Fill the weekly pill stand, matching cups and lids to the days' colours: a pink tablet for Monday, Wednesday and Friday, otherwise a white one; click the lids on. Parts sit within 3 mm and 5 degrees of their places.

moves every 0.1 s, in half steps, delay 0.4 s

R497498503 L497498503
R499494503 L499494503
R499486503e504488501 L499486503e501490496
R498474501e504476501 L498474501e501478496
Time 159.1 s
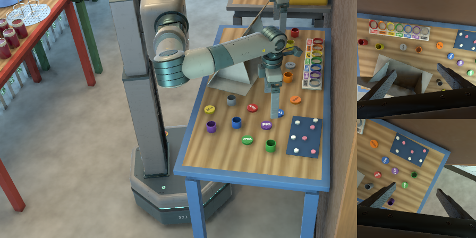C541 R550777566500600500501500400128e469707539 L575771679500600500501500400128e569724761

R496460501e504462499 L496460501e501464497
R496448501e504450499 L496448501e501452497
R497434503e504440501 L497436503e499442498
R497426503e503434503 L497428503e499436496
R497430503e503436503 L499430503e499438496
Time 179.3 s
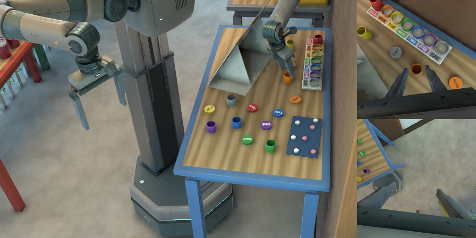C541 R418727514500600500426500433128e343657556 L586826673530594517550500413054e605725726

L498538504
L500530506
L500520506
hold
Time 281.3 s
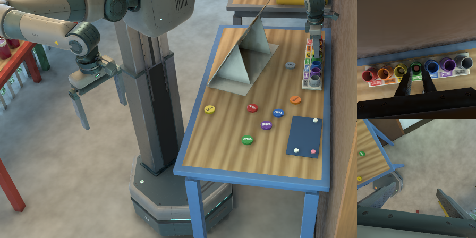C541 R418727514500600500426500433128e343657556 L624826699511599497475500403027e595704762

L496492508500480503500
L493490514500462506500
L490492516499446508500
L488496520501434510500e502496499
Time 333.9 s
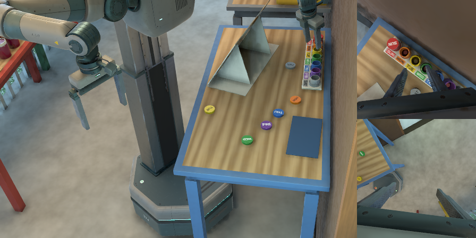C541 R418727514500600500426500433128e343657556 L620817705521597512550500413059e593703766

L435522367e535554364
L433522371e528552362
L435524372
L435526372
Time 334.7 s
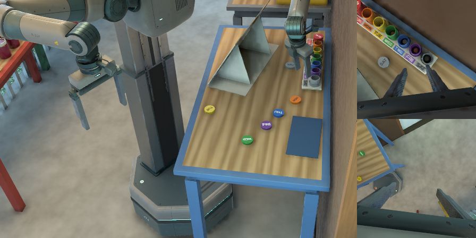C541 R418727514500600500426500433128e343657556 L600823663521597512550500413059e606719728

L479530453
L488520479
hold
hold
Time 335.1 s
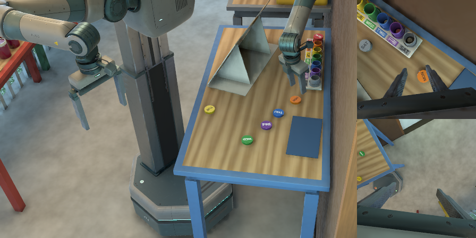C541 R418727514500600500426500433128e343657556 L591829643521597512550500413059e606728707

hold
hold
hold
hold
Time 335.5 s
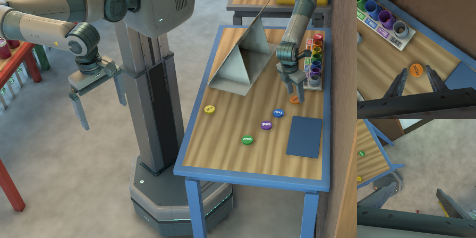C541 R417727514500600500426500433128e343657556 L588833637521597512550500413059e605731700

hold
L503498503
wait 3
L500500503
hold
hold
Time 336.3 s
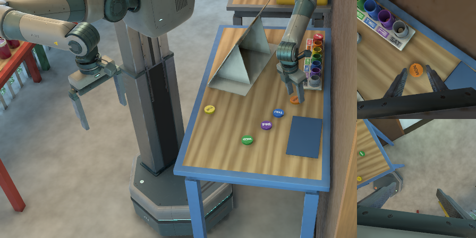C541 R417727514500600500426500433128e343657556 L589833637521597512550500413059e605731700

L498506504
L495514504
L495520504
L496520501
L497516503
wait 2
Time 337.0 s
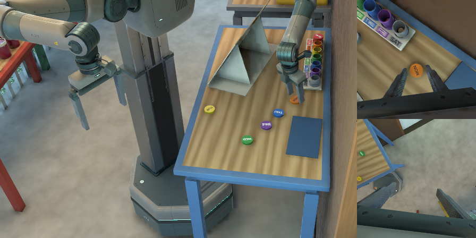C541 R417727514500600500426500433128e343657556 L588834637520597512550500413059e605732700

L500502503
L500500503500500500477
hold
hold
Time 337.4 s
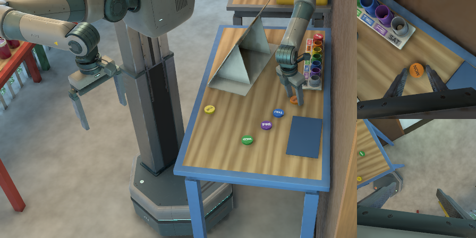C541 R417727514500600500426500433128e343657556 L588837637521597512550500413059e604734700

hold
hold
hold
L501488504
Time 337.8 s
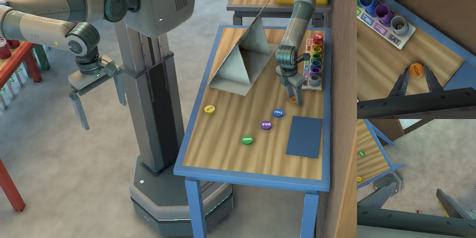C541 R417727514500600500426500433128e343657556 L588837637521597512550500413045e604734700

L505478512
L516460531500498500500
L529448556500496500500e518454558
L544442586500494500500
L553444607500494500500
L556452623500494500500
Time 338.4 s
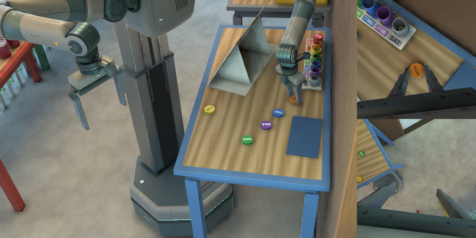C541 R417727514500600500426500433128e343657556 L588836638521597512550500413045e604733700

L555460628500492500500
L558470631500492500500
L562480633500492500500
L563486635501492502500
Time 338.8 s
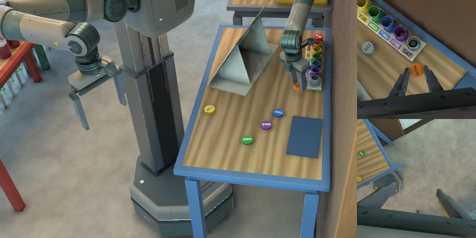C541 R417727514500600500426500433128e343657556 L595827651520597512552500415045e607725713

L563490635
L564490632500494500500
L562488630500494500500
L565486631
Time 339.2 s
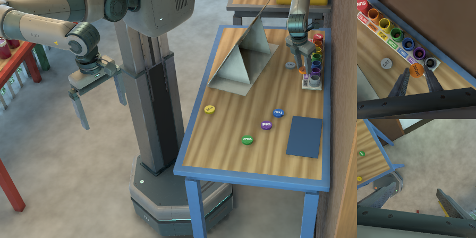C541 R418727514500600500426500433128e343657556 L604822672520597513556500417045e605717734

L565486631502496499500
L567490632502496499500
L564496629
L559502617499496498500
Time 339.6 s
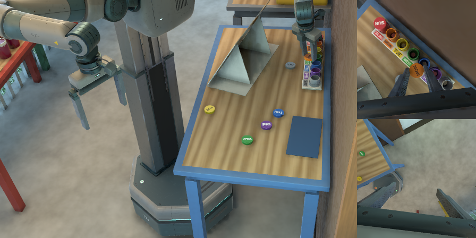C541 R418727514500600500426500433128e343657556 L614821692519597514558500419045e599710753

L551508601
L538512573
L521514547
L508512525
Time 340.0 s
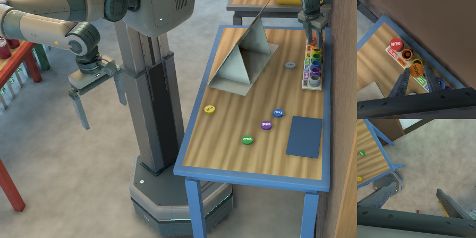C541 R418727514500600500426500433128e343657556 L625820713518597514560501420045e592704767

L502506512
hold
hold
hold
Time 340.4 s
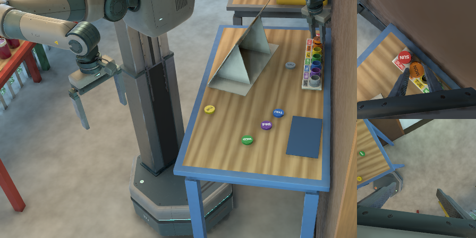C541 R418727514500600500426500433128e343657556 L631822724519597514561500421045e589701772

hold
hold
L497498500
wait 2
L499504498
L499508498
L498514501
L498518501
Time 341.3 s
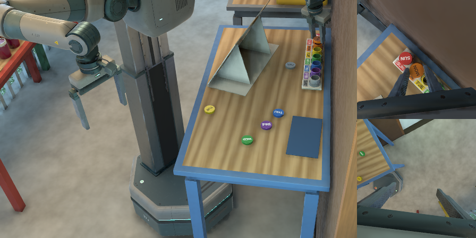C541 R418727514500600500426500433128e343657556 L631822725519597514561500421045e588701772

L497520503
L497520503
L497518503
L498514501
